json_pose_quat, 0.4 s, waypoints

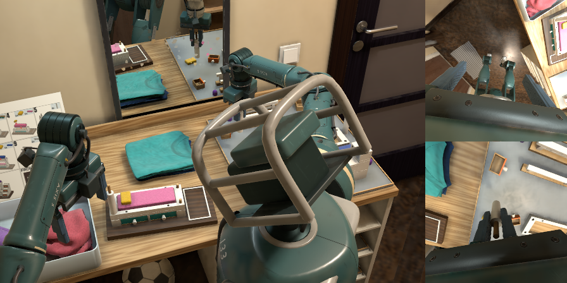R 409 -651 151, 0 0 -100, -26 -97 0, 19. L 406 95 435, 0 0 -100, 0 -100 0, 110. Base. Camera -135 588 1205, 35 -67 -65, -89 -45 -1
{"right": {"position": [0.409, -0.651, 0.151], "rotation": [0.000, -0.991, 0.132, -0.001], "gripper": 0.019}, "left": {"position": [0.406, 0.095, 0.435], "rotation": [0.000, 1.000, 0.000, 0.000], "gripper": 0.110}, "base": [0.000, 0.000, 0.000]}

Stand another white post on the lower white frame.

{"right": {"position": [0.442, -0.586, 0.158], "rotation": [-0.001, -0.998, -0.059, -0.001], "gripper": 0.009}}
